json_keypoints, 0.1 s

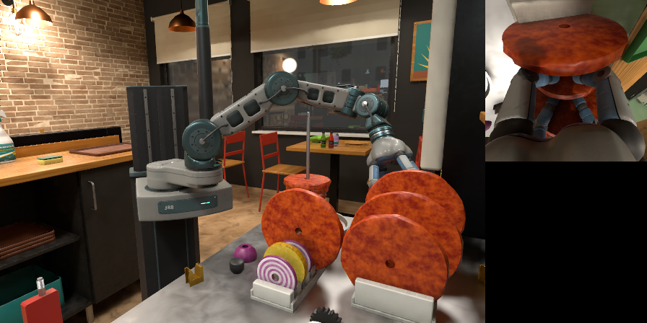R 515 524 134, 55 -6 -83, 81 -18 55, 40, tips 0 -30 157, 30 0 158, 0 30 157, -30 0 157. Base. Camera 1122 -96 382, -93 31 -19, 32 95 -3
{"arm": {"points": [449.3, 531.1, 233.5, 490.8, 529.4, 116.9, 539.9, 518.2, 150.2], "thumb": [0.0, -29.8, 157.2], "index": [29.7, 0.0, 157.6], "middle": [0.0, 29.6, 157.4], "ring": [-29.8, 0.0, 157.1]}, "base": [0.0, 0.0, 0.000]}

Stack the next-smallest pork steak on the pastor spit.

{"arm": {"points": [449.2, 531.1, 233.6, 494.0, 528.6, 119.3, 536.5, 519.0, 148.1], "thumb": [0.0, -25.8, 157.2], "index": [24.7, 0.0, 157.6], "middle": [0.0, 24.6, 157.4], "ring": [-25.8, 0.0, 157.1]}}
